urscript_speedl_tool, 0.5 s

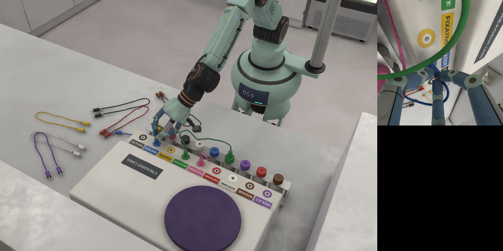R -95 872 842, -60 77 -24, -71 -64 -29, 9, tips 0 -20 146, 8 1 144, -9 0 144. Base. Camera 1027, 1 70 71, 100 -1 0

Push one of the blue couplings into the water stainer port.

speedl(in_tool([0.002, 0.004, -0.099, -0.04, 0.04, -0.37]), a=5)
rq_move(206)
set_thumb([0.000, 0.000, 0.000])
set_index([0.039, 0.019, 0.015])
set_middle([-0.037, 0.023, 0.014])
set_base([0.000, 0.000, 0.000])
